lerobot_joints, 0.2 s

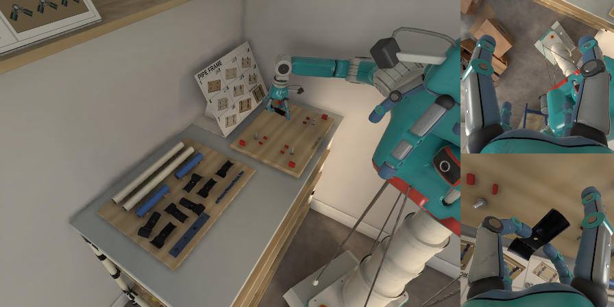R joints -47 48 48 99 66 -92 -39, 55 -693 905, 0 0 -100, 100 8 0, 26, tips 0 -19 111, 76 0 122, 0 20 111, -84 0 118. L joints 132 18 -77 40 -56 115 -31, 418 -17 1393, 0 0 -100, 0 -100 0, 126, tips 0 73 123, 73 0 123, 0 -73 123, -73 0 123. Torso joints 523. Base. Camera 744 70 1616, -36 -62 -70, -86 51 0
{"right_j1.pos": -47.0, "right_j2.pos": 48.1, "right_j3.pos": 48.5, "right_j4.pos": 99.2, "right_j5.pos": 66.1, "right_j6.pos": -92.0, "right_j7.pos": -38.7, "right_grip.pos": 20, "right_thumb_x.pos": 0.0, "right_thumb_y.pos": -18.8, "right_thumb_z.pos": 111.1, "right_index_x.pos": 75.6, "right_index_y.pos": 0.0, "right_index_z.pos": 122.0, "right_middle_x.pos": 0.0, "right_middle_y.pos": 20.5, "right_middle_z.pos": 111.1, "right_ring_x.pos": -84.3, "right_ring_y.pos": 0.0, "right_ring_z.pos": 118.0, "left_j1.pos": 132.5, "left_j2.pos": 18.3, "left_j3.pos": -76.6, "left_j4.pos": 40.1, "left_j5.pos": -56.3, "left_j6.pos": 115.1, "left_j7.pos": -31.5, "left_grip.pos": 100, "left_thumb_x.pos": 0.0, "left_thumb_y.pos": 72.7, "left_thumb_z.pos": 123.1, "left_index_x.pos": 72.8, "left_index_y.pos": 0.0, "left_index_z.pos": 123.1, "left_middle_x.pos": 0.0, "left_middle_y.pos": -72.8, "left_middle_z.pos": 123.1, "left_ring_x.pos": -72.8, "left_ring_y.pos": 0.0, "left_ring_z.pos": 123.1, "t1.pos": 522.7, "forward.pos": 0.0, "left.pos": 0.0, "turn_left.pos": 0.0}

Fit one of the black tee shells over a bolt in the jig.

{"right_j1.pos": -48.1, "right_j2.pos": 47.7, "right_j3.pos": 49.1, "right_j4.pos": 98.4, "right_j5.pos": 66.0, "right_j6.pos": -90.8, "right_j7.pos": -41.7, "right_grip.pos": 9, "right_thumb_x.pos": 0.0, "right_thumb_y.pos": -10.8, "right_thumb_z.pos": 106.0, "right_index_x.pos": 76.0, "right_index_y.pos": 0.0, "right_index_z.pos": 122.0, "right_middle_x.pos": 0.0, "right_middle_y.pos": 7.7, "right_middle_z.pos": 103.1, "right_ring_x.pos": -85.2, "right_ring_y.pos": 0.0, "right_ring_z.pos": 117.3, "left_j1.pos": 132.5, "left_j2.pos": 18.3, "left_j3.pos": -76.5, "left_j4.pos": 40.3, "left_j5.pos": -56.3, "left_j6.pos": 115.1, "left_j7.pos": -31.4, "left_grip.pos": 100, "left_thumb_x.pos": 0.0, "left_thumb_y.pos": 72.7, "left_thumb_z.pos": 123.1, "left_index_x.pos": 72.8, "left_index_y.pos": 0.0, "left_index_z.pos": 123.1, "left_middle_x.pos": 0.0, "left_middle_y.pos": -72.8, "left_middle_z.pos": 123.1, "left_ring_x.pos": -72.8, "left_ring_y.pos": 0.0, "left_ring_z.pos": 123.1, "t1.pos": 522.8, "forward.pos": -0.3, "left.pos": 0.0, "turn_left.pos": 0.0}
